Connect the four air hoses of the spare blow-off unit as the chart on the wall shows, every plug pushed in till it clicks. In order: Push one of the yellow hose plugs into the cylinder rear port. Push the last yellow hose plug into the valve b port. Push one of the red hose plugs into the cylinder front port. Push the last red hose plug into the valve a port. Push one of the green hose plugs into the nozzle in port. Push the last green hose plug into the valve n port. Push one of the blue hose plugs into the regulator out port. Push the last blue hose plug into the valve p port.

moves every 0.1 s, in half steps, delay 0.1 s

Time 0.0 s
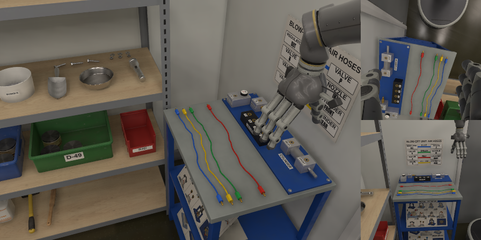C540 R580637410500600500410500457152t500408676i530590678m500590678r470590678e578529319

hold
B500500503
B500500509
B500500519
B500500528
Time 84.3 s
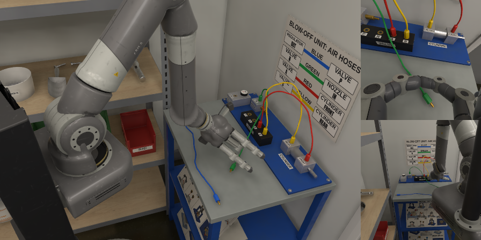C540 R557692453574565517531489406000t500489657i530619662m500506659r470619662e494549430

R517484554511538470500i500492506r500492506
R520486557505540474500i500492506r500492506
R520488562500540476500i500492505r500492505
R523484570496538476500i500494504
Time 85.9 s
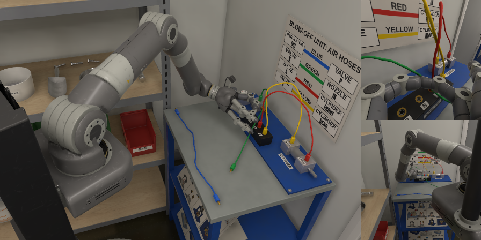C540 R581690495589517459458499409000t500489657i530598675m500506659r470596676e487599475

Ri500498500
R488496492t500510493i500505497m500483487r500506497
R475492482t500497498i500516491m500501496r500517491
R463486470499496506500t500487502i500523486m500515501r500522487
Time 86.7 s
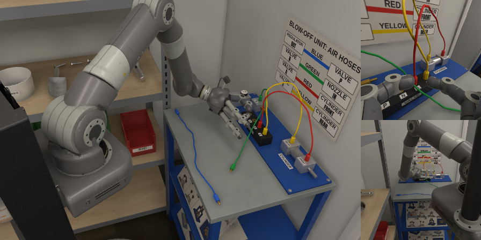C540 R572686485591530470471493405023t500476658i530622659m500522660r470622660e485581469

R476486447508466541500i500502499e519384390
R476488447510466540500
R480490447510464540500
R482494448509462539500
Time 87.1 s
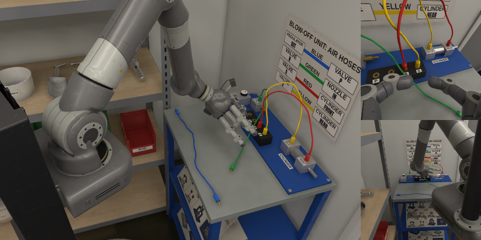C540 R565684472580560499503495400026t500474658i530625657m500523660r470625657e489552440

R481496450506462536500
R482500448498460532500
R484506444492456532500
R486510445484458530500
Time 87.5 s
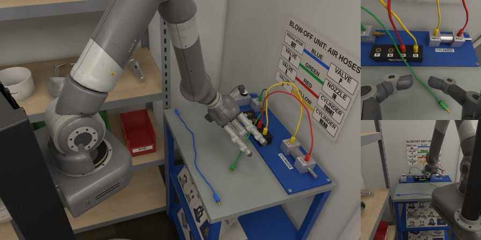C540 R560685461560578520534498406026t500474658i530625657m500523660r470625657e490541418

R488510448478458529500
R488514455472460527500
R490520454469462525500
R493528462468464527500
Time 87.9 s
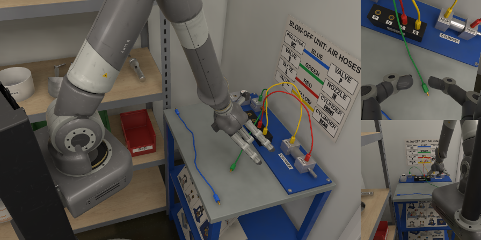C540 R557688451540590519558491419026t500474658i530625657m500523660r470625657e488539415

R494534469468466527500
R498538475470470528500
R502540481474472528500
R503542488480478524500
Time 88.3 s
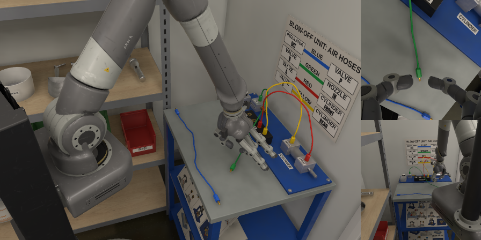C540 R555696444517599504579490439026t500474658i530625657m500523660r470625657e489544427

R502542495487484518500
R501540498493490510500
R503536499498496504500
R502524501
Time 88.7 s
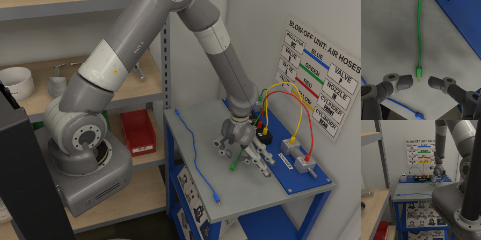C540 R555705443505600497586495449026t500474658i530625657m500523660r470625657e497553434

R500510500
hold
hold
R498516499
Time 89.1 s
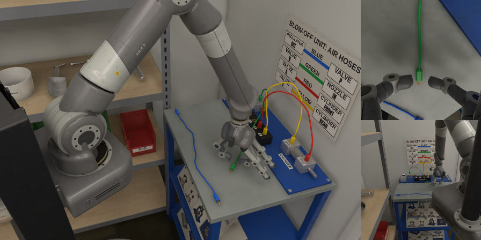C540 R555707443505600498586495449026t500474658i530625657m500523660r470625657e499555434

R495532498500498500500
R496534498
R500528500
R500520500
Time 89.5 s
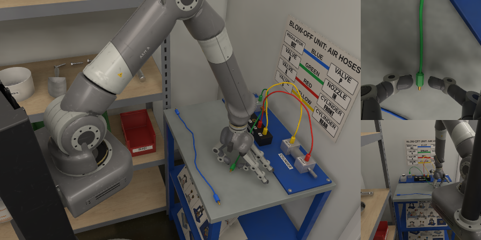C540 R554713443505600497586495450026t500474658i530625657m500523660r470625657e501558435

R502514501
R502506501
hold
R501504498
hold
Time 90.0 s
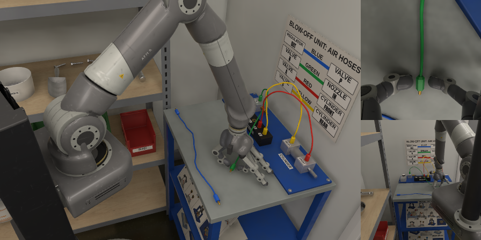C540 R554715443504600498587495450026t500474657i530625657m500523660r470625657e503561435

Rt500504501m500496500
Rt500505501m500495500
Rm500495500
Rt500503501m500495500
Rt500502501m500495500
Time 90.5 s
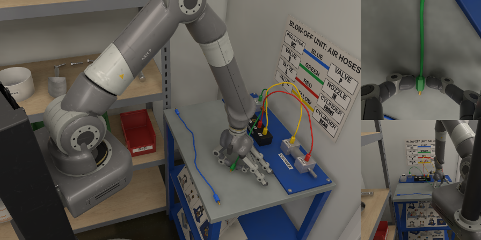C540 R554716443504600498586495450016t500479657i530625657m500518660r470625657e503561435

Rt500502501m500495500
Rt500503501m500495500
Rt500501499m500495497r500499501
R501502498i500498502r500497503
R501496498t500503499i500497503m500494497r500496503
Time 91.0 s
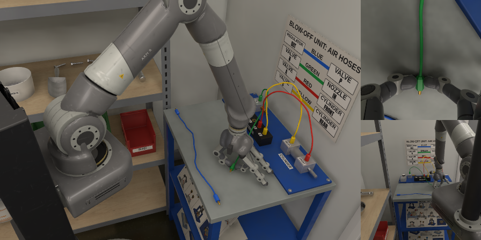C540 R554715443505600498586495450011t500480658i530625657m500515661r470624657e503560435

R501486498r500495504
R500470500t500504499i500498502r500496504
R501458503502502496500
R501452507507512485500
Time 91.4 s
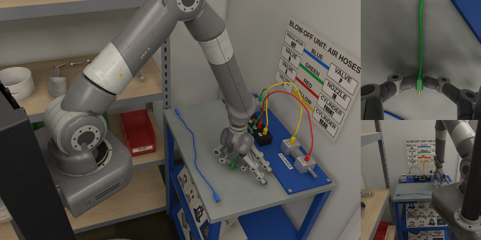C540 R554712443505600498586495450010t500480658i530622660m500514660r470620661e501558435

R501450512512522473500i500499501r500500499
R503452517520526465500
R504454524526528461500
R508458530529528461500m500495498
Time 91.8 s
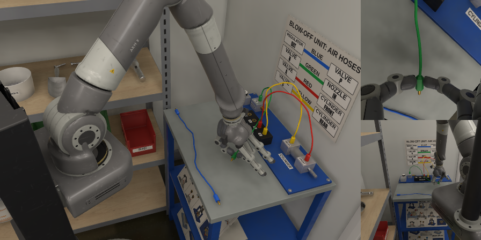C540 R556700446527596508574484435006t500482657i530621661m500511659r470616665e491546427

R511462538529528461500t500503499m500496499r500505496e501480450
R500502500499498502500t500502501i500504496m500499502r500510491
Rt500504501m500499502
Rt500504501r500508493
